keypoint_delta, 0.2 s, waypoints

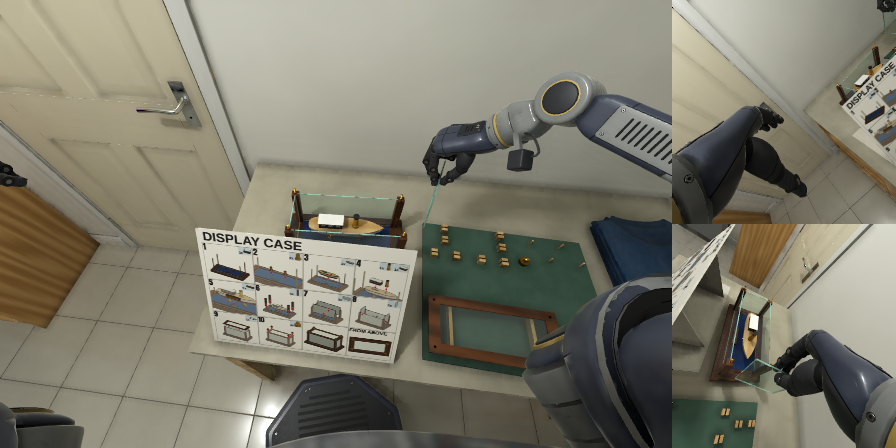R 210 449 407, -1 100 2, -88 -2 47, 0, tips 15 38 124, 24 51 126, 6 54 125, -10 41 59, -21 40 54. L -453 308 215, 8 98 19, -36 21 -91, 96, tips 15 12 123, 21 -106 124, 4 -106 125, -13 -107 122, -28 -104 102. Base. Head -9 56. Camera 1540, 0 83 55, 100 0 0

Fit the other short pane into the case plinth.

R474490503498501496486499492t501506498i499496499m500498499r500500500l500500500 L501500500498499499498500500 B500500500 E501499
